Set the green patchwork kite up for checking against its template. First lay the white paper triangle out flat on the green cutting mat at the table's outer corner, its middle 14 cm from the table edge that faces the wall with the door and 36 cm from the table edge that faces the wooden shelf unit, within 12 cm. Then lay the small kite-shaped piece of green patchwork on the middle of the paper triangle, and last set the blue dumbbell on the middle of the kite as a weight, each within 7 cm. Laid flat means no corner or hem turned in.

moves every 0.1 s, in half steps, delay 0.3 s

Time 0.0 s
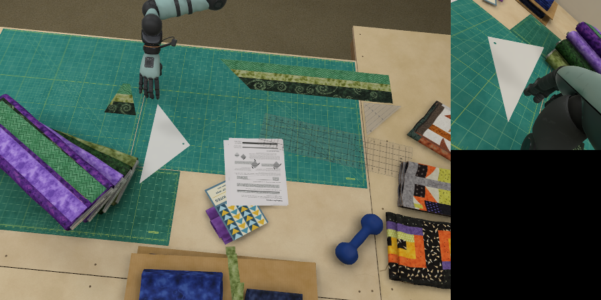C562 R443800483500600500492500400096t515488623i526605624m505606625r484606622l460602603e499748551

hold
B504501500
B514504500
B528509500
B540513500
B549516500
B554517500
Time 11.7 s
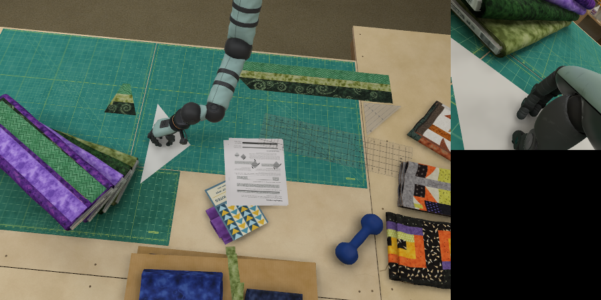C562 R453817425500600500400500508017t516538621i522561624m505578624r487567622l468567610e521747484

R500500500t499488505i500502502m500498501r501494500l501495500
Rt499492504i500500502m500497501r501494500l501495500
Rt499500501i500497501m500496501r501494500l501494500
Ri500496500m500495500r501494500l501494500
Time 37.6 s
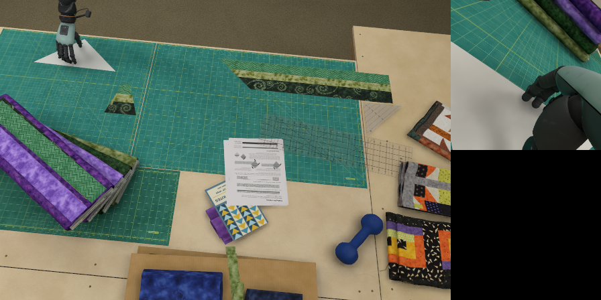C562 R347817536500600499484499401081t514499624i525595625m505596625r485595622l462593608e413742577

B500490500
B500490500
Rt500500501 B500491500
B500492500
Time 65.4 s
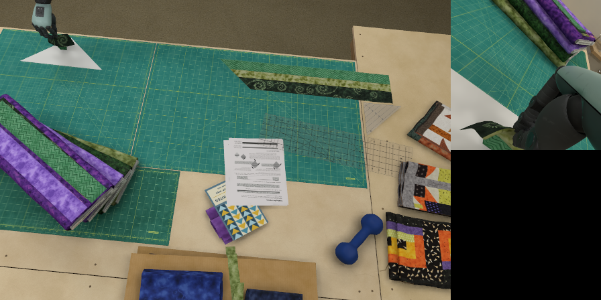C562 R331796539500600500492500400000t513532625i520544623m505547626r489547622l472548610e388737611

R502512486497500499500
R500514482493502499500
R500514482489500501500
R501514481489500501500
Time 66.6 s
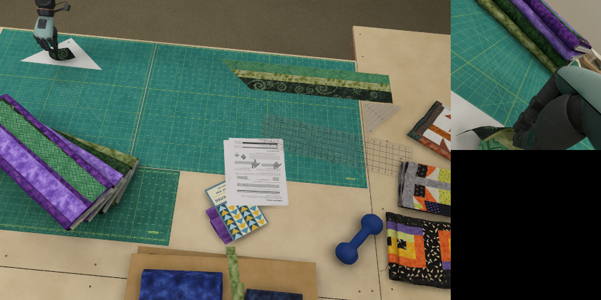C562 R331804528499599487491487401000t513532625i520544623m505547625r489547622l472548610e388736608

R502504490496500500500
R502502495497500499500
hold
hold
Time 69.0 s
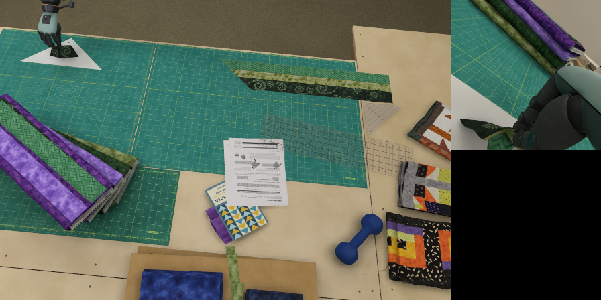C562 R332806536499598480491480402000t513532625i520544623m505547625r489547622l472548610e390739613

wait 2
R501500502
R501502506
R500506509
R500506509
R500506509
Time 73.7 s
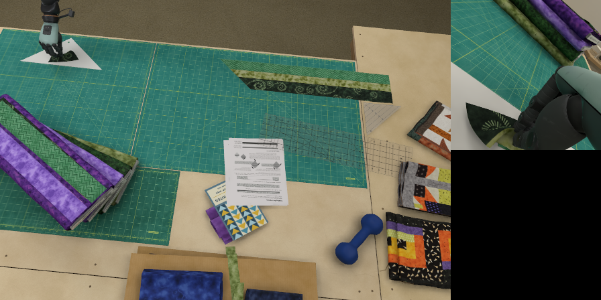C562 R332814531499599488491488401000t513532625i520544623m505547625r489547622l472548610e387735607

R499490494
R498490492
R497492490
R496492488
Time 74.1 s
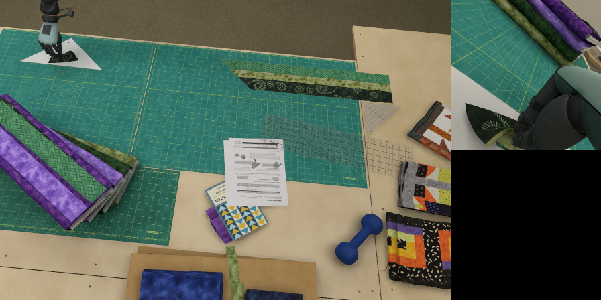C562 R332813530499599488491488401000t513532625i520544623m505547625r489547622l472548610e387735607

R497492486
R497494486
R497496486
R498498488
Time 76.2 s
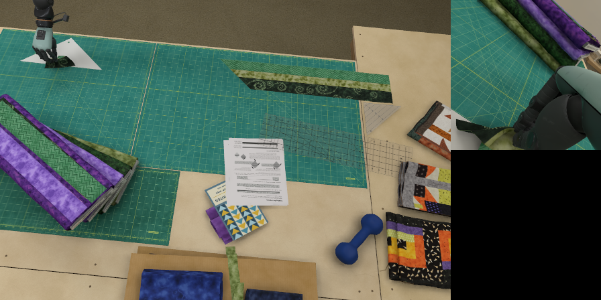C562 R330809519499599488491488401000t513532625i520544623m505547625r489547622l472548610e382730600

R500502496
hold
hold
hold
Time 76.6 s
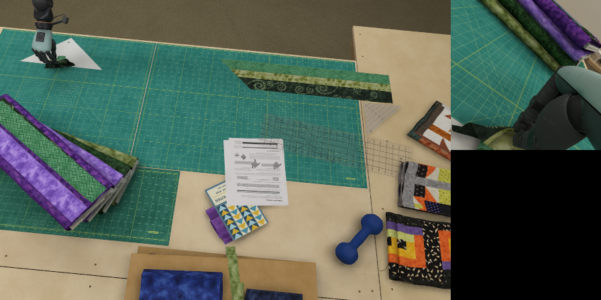C562 R330810516499599488492488401000t513532625i520544623m505547625r489547622l472548610e381728598

R499500503
R501502506503500501500
R502504508
R501504506503500501500
R499504507
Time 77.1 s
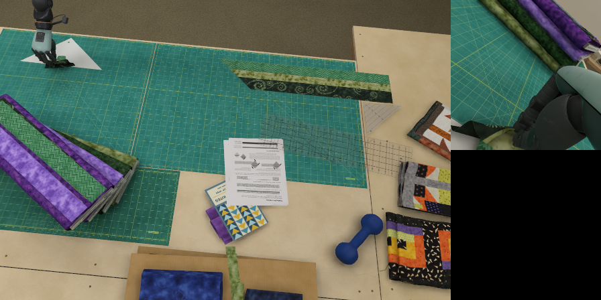C562 R330810517499599489491489401000t513532625i520544623m505547625r489547622l472548610e381728598

R502506508504500498500
R502508508504500500500
R498506505504500500500
R501508506
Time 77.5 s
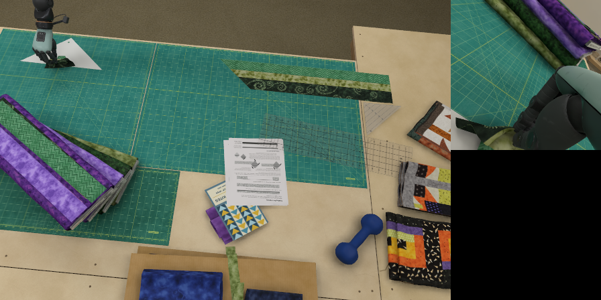C562 R330811518499600491492491401000t513532625i520544623m505547625r489547622l472548610e382729598

R497506504503500501500
R502506504503500501500
R501504502
R501504502502500499500
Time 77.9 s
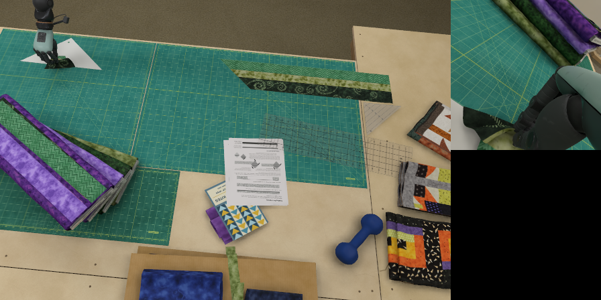C562 R330812520499600493491493401000t513532625i520544623m505547625r489547622l472548610e381728598

hold
hold
hold
hold
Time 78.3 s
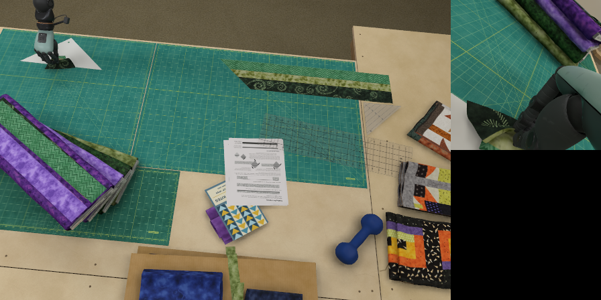C562 R330813520499600495492495400000t513532625i520544623m505547625r489547622l472548610e381728598

R498498501
R499492503
R500484504
R502480504
R502476504
R502474508
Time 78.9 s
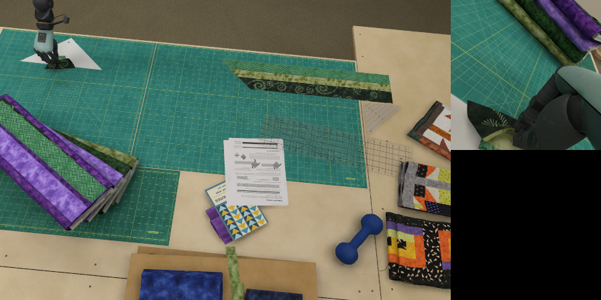C562 R330812521499600495491495400000t513532625i520544623m505547625r489547622l472548610e382729598

R502474512503500501500
R502474512
R501474515502500499500
R501472524
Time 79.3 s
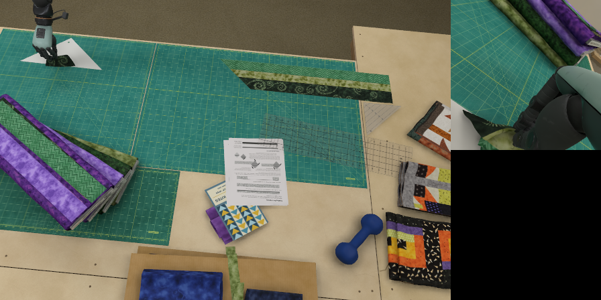C562 R330807522499600495491495400000t513532625i520544623m505547625r489547622l472548610e384732601

R500470527
R504474529502500499500
R502478530
R503484532502500499500
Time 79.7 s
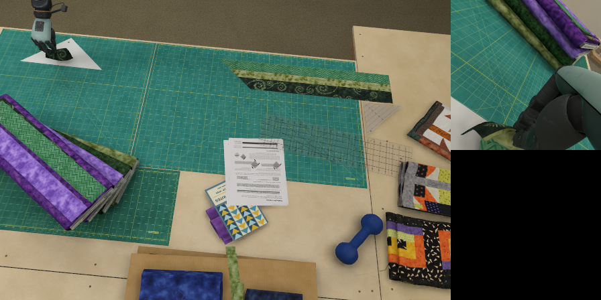C562 R331801526499600497491496400000t513532625i520544623m505547625r489547622l472548610e387734604

R503490537
R503492537502500499500
R503496537
R503498537502500499500
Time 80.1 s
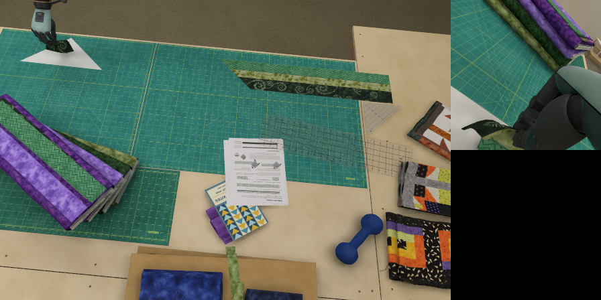C562 R332796533499600498491497400000t513532625i520544623m505547625r489547622l472548610e388736608

R502498538
R501500533502500499500
R501504529
R502504526
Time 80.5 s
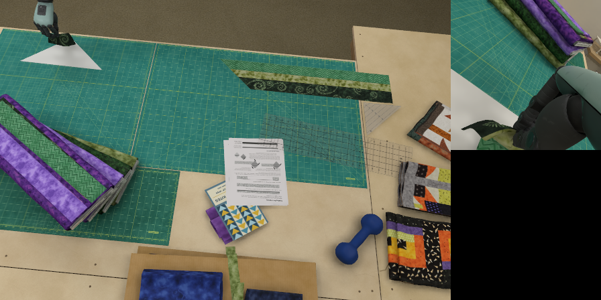C562 R332795541499600499491498400000t513532625i520544623m505547625r489547622l472548610e390738613

R501502524502500499500
R501502520
R501502515
R501502511
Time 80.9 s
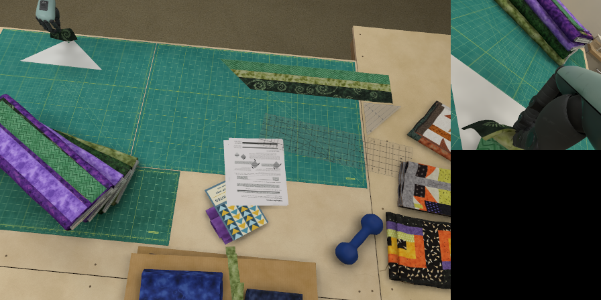C562 R333795548499600499491499400000t513532625i520544623m505547625r489547622l472548610e391739616

hold
hold
hold
hold
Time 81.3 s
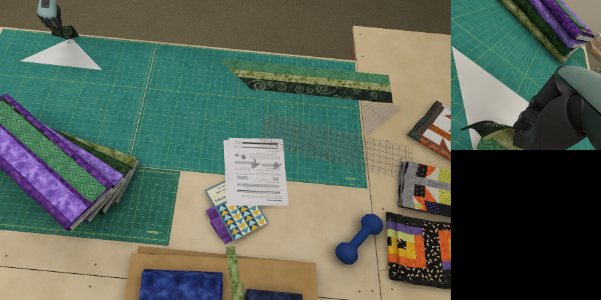C562 R333796552500600500491500400000t513532624i520544623m505547625r489547622l472548610e392740617

hold
hold
hold
hold
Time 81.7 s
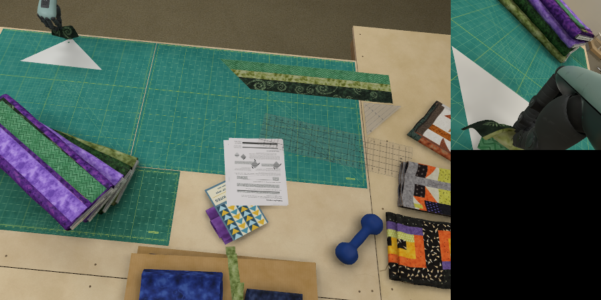C562 R333796552500600500491500400000t513532624i520544623m505547625r489547622l472548610e392740617

R501504497
R500508496
R501510493
R499508494
R499510494
R500510491
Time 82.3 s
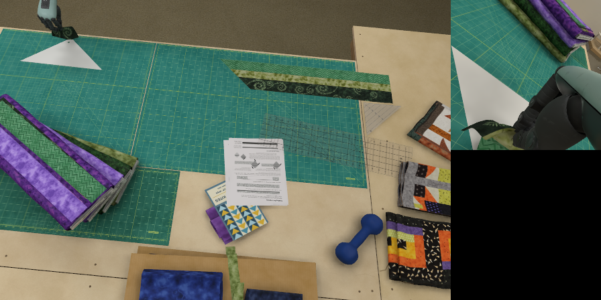C562 R333797551500600500491500400000t513532625i520544623m505547625r489547622l472548610e392740617

R501510488
R498510488
R498510488
R499510485
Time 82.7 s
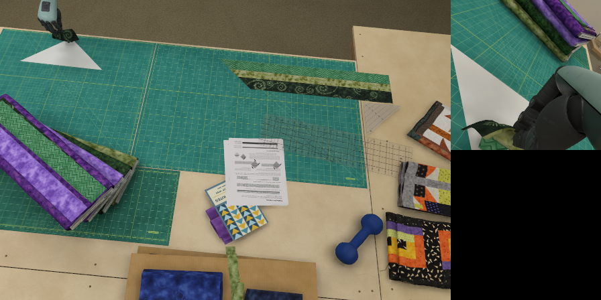C562 R333799550500600500491500400000t513532624i520544623m505547625r489547622l472548610e392740616

R498510483
R498508483498500501500
R500506482496500502500
R501508479496500500500
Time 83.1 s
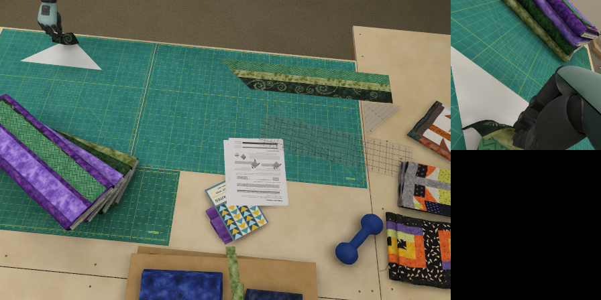C562 R333801547500600500491500400000t513532624i520544623m505547625r489547622l472548610e392739615

R500506478496500500500
R497504477496500500500
R500506478496500500500
R499506480496500500500
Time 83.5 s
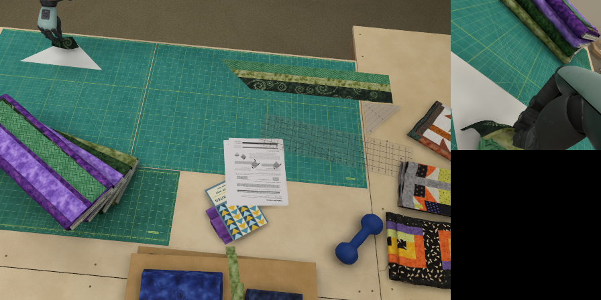C562 R333803542500600498491498400000t513532625i520544623m505547625r489547622l472548610e391739613

R498510492496500502500
R499512503496500502500
R502512512496500500500
R500508518496500500500
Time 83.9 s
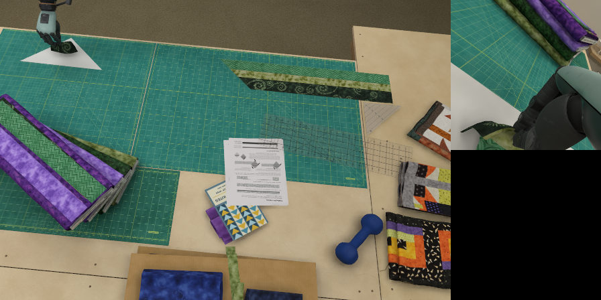C562 R332804537500600495491495401000t513532625i520544623m505547625r489547622l472548610e390738611

R501506520496500500500
R504506521
R501504520
R499502516
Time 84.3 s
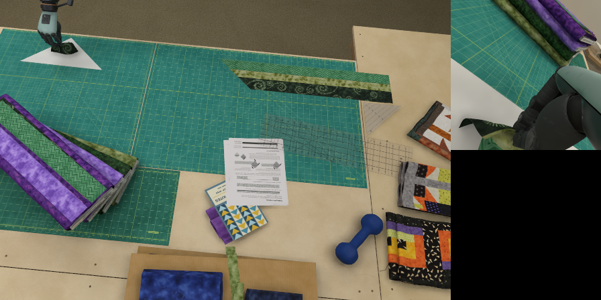C562 R332807539499600492491492401000t513532625i520544623m505547625r489547622l472548610e391739613

R500504513
R502506512
R501508511
R502510508
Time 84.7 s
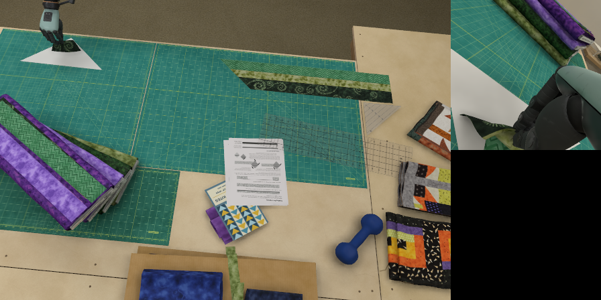C562 R332807543499600491492490401000t513532625i520544623m505547625r489547622l472548610e392740615

R501510506
R501506506
R499502503
R500502500
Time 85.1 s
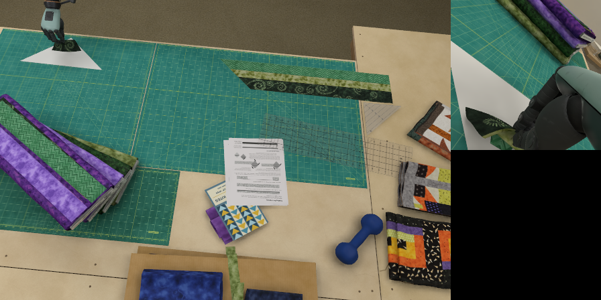C562 R333809546499600491492491401000t513532625i520544623m505547625r489547622l472548610e393740616

hold
hold
R500504500
R499506498
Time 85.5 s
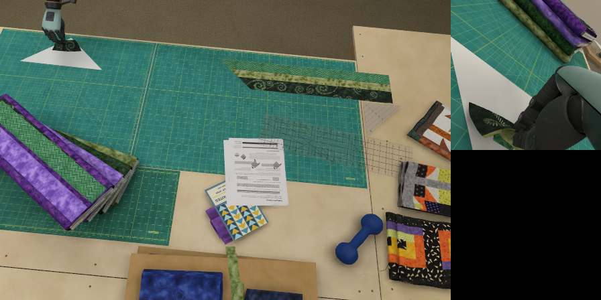C562 R333810546499600491492491401000t513532625i520544623m505547625r489547622l472548610e393740617

R500508496
R501506493
R499504489
R497504486
R499502485
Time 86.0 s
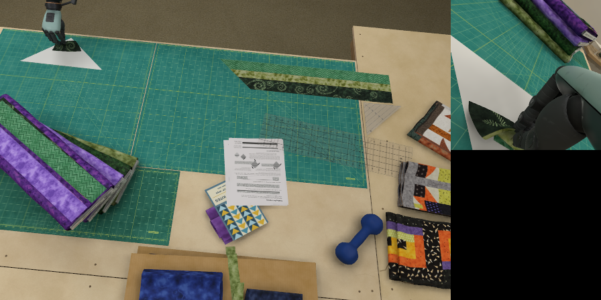C562 R333811546499600491492491401000t513532625i520544623m505547625r489547622l472548610e392740616

R499500485498500501500
R498500483
R500500482
R500500482
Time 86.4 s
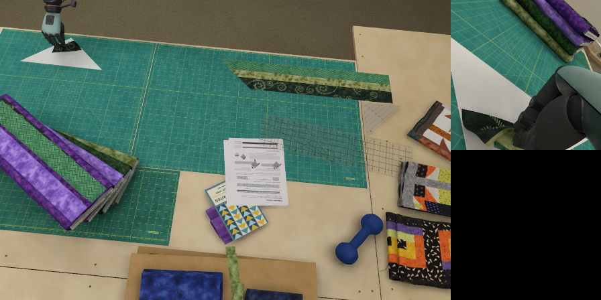C562 R333812543499600491492491401000t513532625i520544623m505547625r489547622l472548610e391739615

R499500485
R499500485
R499500485
R497500486
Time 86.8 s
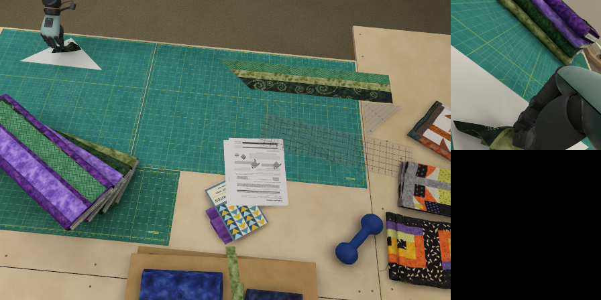C562 R332812539499599490492490401000t513532625i520544623m505547625r489547622l472548610e390738613

R498500488
R500500491499500498500
R501500493
R500500496
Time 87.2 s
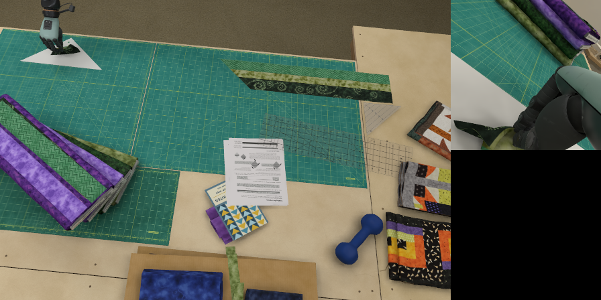C562 R332812536499599490492490401000t513532625i520544623m505547625r489547622l472548610e389737611

hold
hold
hold
R499500503
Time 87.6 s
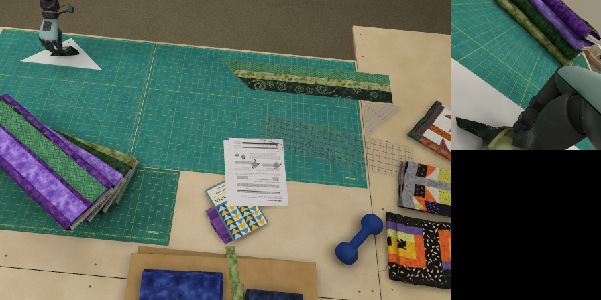C562 R332812534499599490492490401000t513532625i520544623m505547625r489547622l472548610e388736610

R501500506
R502502508
R500502509503500501500
R500502509
R500504509
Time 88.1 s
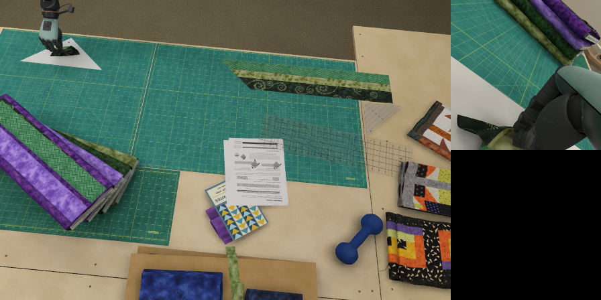C562 R332812535499599490492490401000t513532625i520544623m505547625r489547622l472548610e388737610

R500506509
R499508507502500499500
R502508504
R500506500503500501500
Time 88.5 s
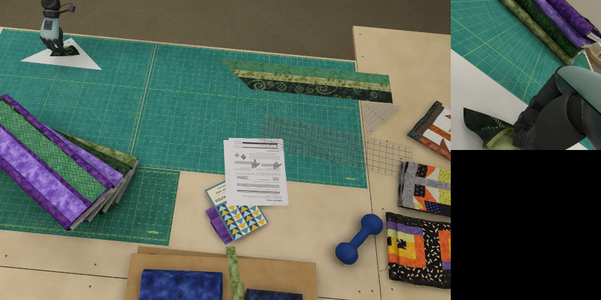C562 R332813537499600491492491401000t513532625i520544623m505547625r489547622l472548610e389737611

R500504496
R500502491
R499502489
R501502488502500499500
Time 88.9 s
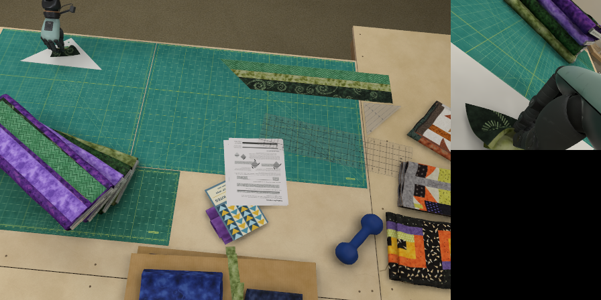C562 R332815538499600493492493401000t513532625i520544623m505547625r489547622l472548610e389737611

R498498488
R498498488
R499500489503500501500
R499500489
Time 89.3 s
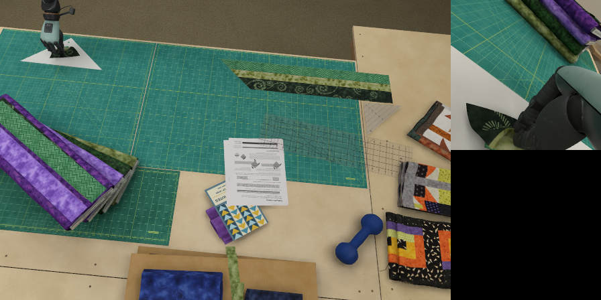C562 R332815535499600493492493401000t513532625i520544623m505547625r489547622l472548610e388736609

R498500488
R499500489
R499500489502500499500
R497500490
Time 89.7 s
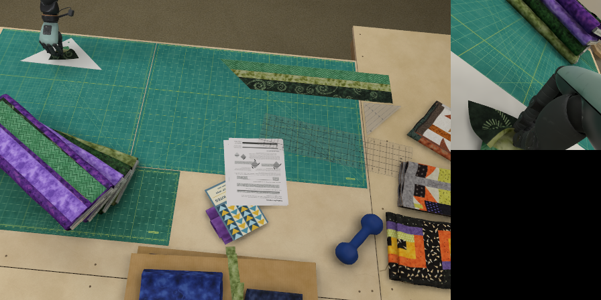C562 R331815533499600495492495400000t513532625i520544623m505547625r489547622l472548610e387735607

R497498490
R501500493
R499500494501500502500
R500500496
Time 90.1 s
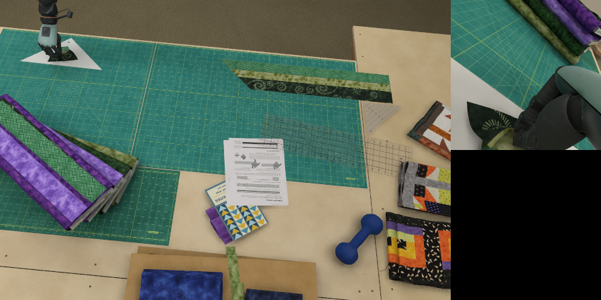C562 R331815530500600495492495400000t513532625i520544623m505547625r489547622l472548610e385734605

hold
hold
hold
Rt504520493i500497498m500498498r500504501l499504500
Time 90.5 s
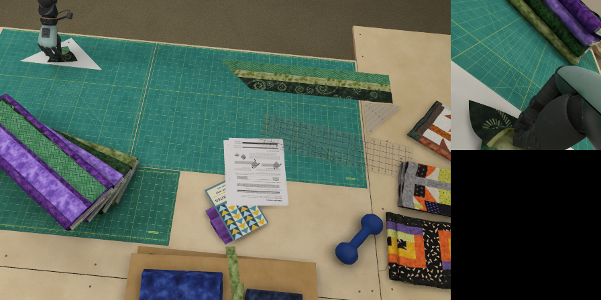C562 R331815529499600496492496400000t513532625i520544623m505547625r489547622l472548610e385733604

Rt502503498i501516504m500513501r498518502l497516502
Rt502485500i503530503m500530501r497528502l494530501
Rt501477501i503528501m500531500r498525499l495524500
Rt500478501i502524499l497514499
Ri501512499r499509498l498507499
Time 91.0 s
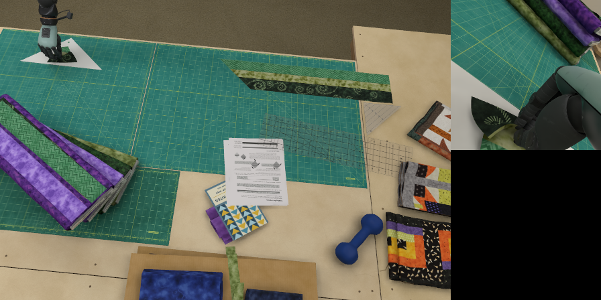C562 R331815529499600496492496400003t515536623i521553626m505554626r488557623l470558611e385733604

Rt500497500r499506499l499506499
Rt500499500
Rr500502500
hold
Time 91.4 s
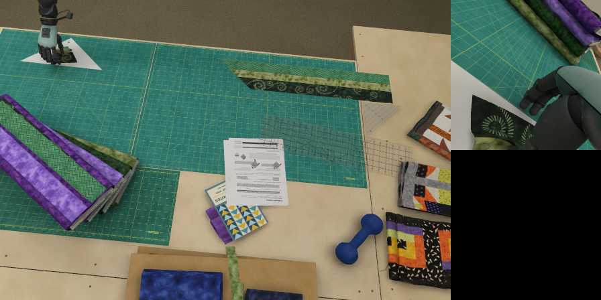C562 R331815529499600496492496400054t515512624i524581626m505581625r486579622l465579610e385733604

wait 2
R498498501
R499496503
R500494504502500499500
R502494508
R501492511
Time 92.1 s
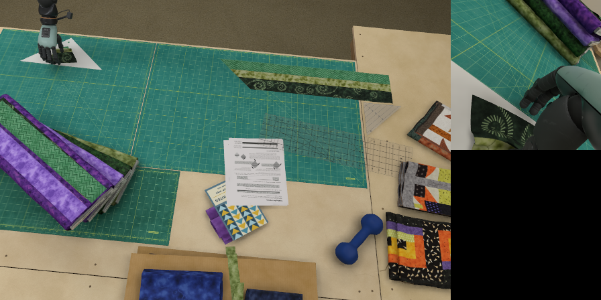C562 R331815529499600496492496400055t515512624i524582626m505582625r486582622l465582610e385733604

R502492512
R501494511502500499500
R500496509
R500498509
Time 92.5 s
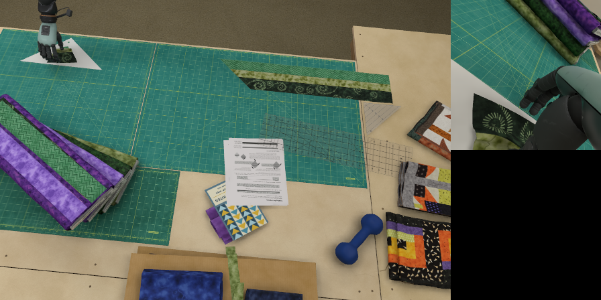C562 R331813532499600497492497400055t515511624i524582626m505582625r486582622l465582610e386734606

R501500511503500501500
R502500512
R501500511
R500500509
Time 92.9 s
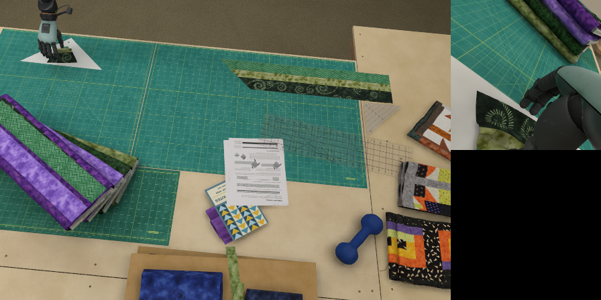C562 R331812534499600498492498400055t515511624i524582626m505582625r486582622l465582610e387735607

R499498507502500499500
hold
hold
R500500500
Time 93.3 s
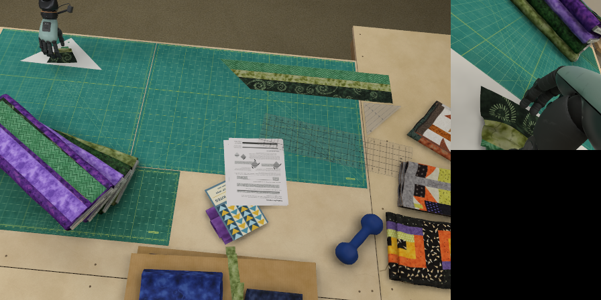C562 R332812536499600499492499400055t515512624i524582626m505582625r486582622l465582610e389736609

hold
Rm500501500
R501500502t500499500i500501500m500502500r500502500l500501500
R500500504500498500500
R499502507l500501500
R500504509500498500500t500499500
R502504508500496500500
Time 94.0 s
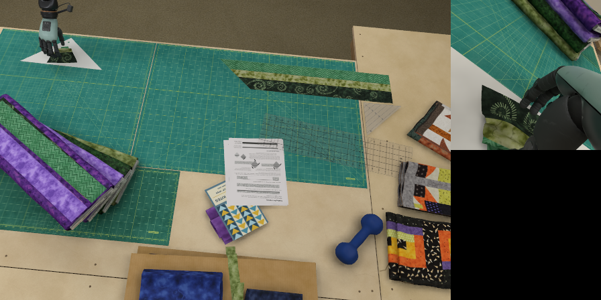C562 R332812537500600499492499400056t515511624i524582626m505583625r486583622l464583610e389736609

R501504506500496500500
R498506505
R500508504500498500500
R501508502500496500500
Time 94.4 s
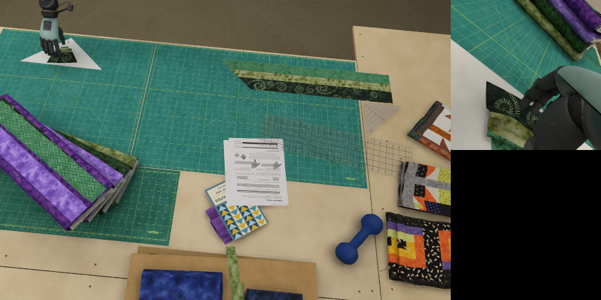C562 R332813538499600499494499400058t515510624i524583626m505583625r486584622l464584610e388736610

R500508500500496500500
R500508500
R500508500500498500500
R500506500
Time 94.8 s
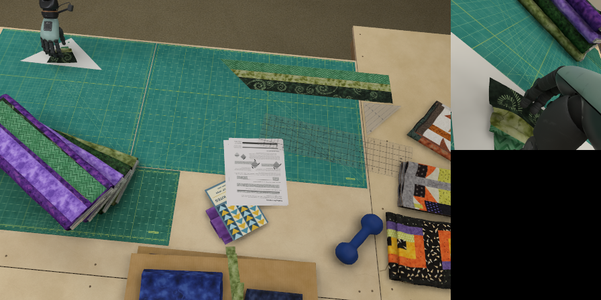C562 R332815539500600499497499400058t515510624i524583626m505583625r486584622l464584610e387736610

hold
hold
hold
R500502500
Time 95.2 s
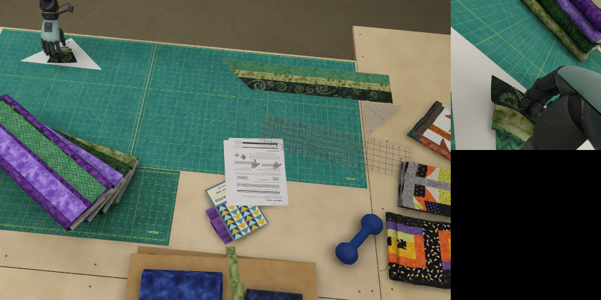C562 R332816539500600499498499400058t515510624i524583626m505583625r486584622l464584610e386735609

R501504502
R500506500
R500508500
R500508500
Ri500502500
R501506502t500501500
